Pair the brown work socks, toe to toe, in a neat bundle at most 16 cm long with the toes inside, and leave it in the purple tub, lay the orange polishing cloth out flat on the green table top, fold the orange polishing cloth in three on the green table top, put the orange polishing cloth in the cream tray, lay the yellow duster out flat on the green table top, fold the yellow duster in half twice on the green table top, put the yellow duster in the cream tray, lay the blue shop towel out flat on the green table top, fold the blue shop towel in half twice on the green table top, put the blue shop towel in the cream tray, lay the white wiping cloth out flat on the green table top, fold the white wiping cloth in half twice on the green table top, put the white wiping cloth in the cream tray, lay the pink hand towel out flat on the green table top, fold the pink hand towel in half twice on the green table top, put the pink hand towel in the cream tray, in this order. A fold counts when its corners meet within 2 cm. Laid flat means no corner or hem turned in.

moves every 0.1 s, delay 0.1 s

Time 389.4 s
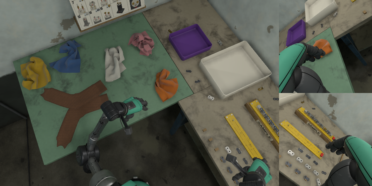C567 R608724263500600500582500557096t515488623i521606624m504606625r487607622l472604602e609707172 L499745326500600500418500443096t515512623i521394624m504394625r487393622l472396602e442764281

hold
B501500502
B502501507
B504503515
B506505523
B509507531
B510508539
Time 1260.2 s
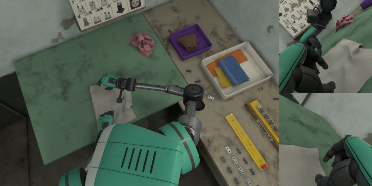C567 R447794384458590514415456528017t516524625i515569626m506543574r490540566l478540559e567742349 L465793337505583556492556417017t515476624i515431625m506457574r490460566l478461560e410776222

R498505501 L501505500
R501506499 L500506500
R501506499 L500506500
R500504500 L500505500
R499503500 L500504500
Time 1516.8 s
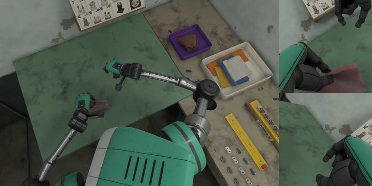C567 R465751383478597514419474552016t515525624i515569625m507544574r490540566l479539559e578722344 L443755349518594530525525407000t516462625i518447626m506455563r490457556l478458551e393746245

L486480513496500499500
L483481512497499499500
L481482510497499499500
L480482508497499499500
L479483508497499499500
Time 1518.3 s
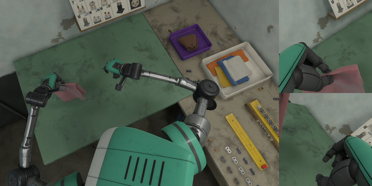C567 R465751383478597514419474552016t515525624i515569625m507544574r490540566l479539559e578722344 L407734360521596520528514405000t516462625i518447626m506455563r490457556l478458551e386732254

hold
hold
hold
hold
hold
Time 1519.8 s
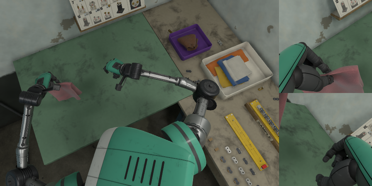C567 R465751383478597514419474552016t515525624i515569625m507544574r490540566l479539559e578722344 L405733360521596520529514405000t516462625i518447626m506455563r490457556l478458551e386731253

hold
hold
hold
hold
hold
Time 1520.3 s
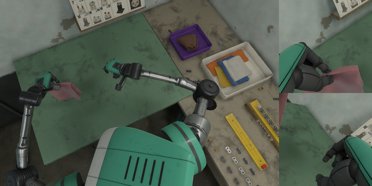C567 R465751383478597514419474552016t515525624i515569625m507544574r490540566l479539559e578722344 L405733360521596520529514405000t516462625i518447626m506455563r490457556l478458551e386731253

hold
hold
hold
hold
hold
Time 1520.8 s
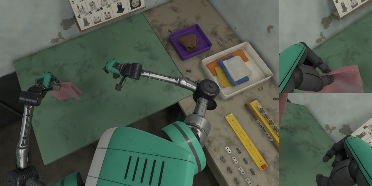C567 R465751383478597514419474552016t515525624i515569625m507544574r490540566l479539559e578722344 L405733360521596520529514405000t516462625i518447626m506455563r490457556l478458551e386731253

hold
hold
hold
B501500497
B502499491
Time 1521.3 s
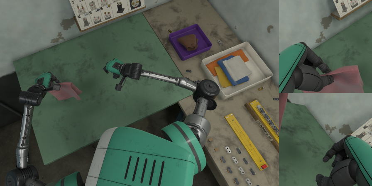C567 R466751383478597514419474553016t515525624i515569625m507544574r490540566l479539559e578722344 L405733360521596520528514405000t516462625i518447626m506455563r490457556l478458551e386731254

B503497483
B505495475
B507494467
B509493459
L500500501 B510491451
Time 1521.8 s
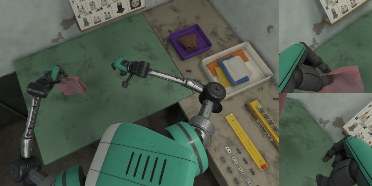C567 R479751389480597516424474560016t515525624i515569625m507544574r490540566l479539559e587722340 L417733372523596518519514403000t516462625i518447626m506455563r490457556l478458551e388731268

B511490444
B512489438
B513488433
B515487427
B516486422
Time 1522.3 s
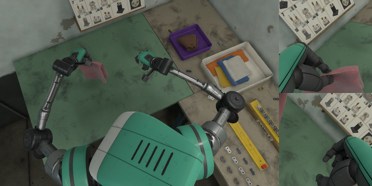C567 R513751398484597520439474575016t515525624i515569625m507544574r490540566l479539559e607722327 L448733396526596513497514401000t516462625i518447626m506455563r490457556l478458551e397731301

B516485418
B516484415
B517484413
B518484411
B518483410
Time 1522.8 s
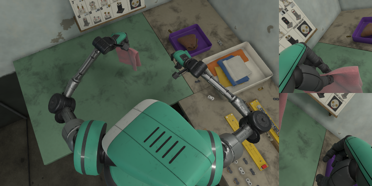C567 R560751399490597524464474590016t515525624i515569625m507544574r490540566l479539559e629722303 L497733416529596505468514406000t516462625i518447626m506455563r490457556l478458551e420731340

B518483409
B518483410
B517484411
B517484413
B516485416
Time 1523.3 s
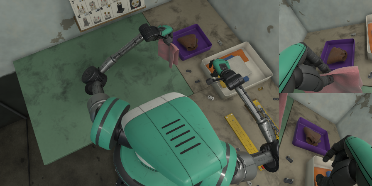C567 R607752385498597526494474596016t515525624i515569625m507544574r490540566l479539559e643722272 L553733420529596495441514421000t516462625i518447626m506455563r490457556l478458551e456731371

B516485420
B515486424
B515487429
B513489434
B512489440
